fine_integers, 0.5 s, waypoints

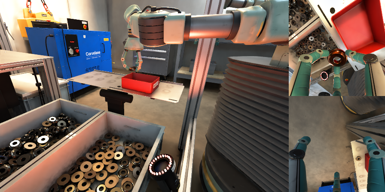R 545 -29 750, 0 0 -100, 0 100 0, 142, tips 0 -82 147, 71 41 147, -71 41 147. L 520 489 619, 0 0 -100, 68 -73 0, 48, tips 0 33 146, 27 -16 146, -28 -16 146. Camera -166 730 784, 83 -38 -41, -39 -92 5
54509,-2882,75050,7,-31392,44,14210,0,-8181,14669,7068,4080,14675,-7069,4079,14675,52021,48868,61916,-29213,-11520,42,4793,0,3302,14603,2690,-1568,14598,-2756,-1574,14631

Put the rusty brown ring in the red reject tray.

54474,-2874,75091,8,-31402,19,14210,0,-8180,14669,7067,4079,14675,-7068,4078,14675,58667,43313,61289,-29215,-11525,-16,3295,0,2057,14180,1154,-709,13973,-1106,-638,13977
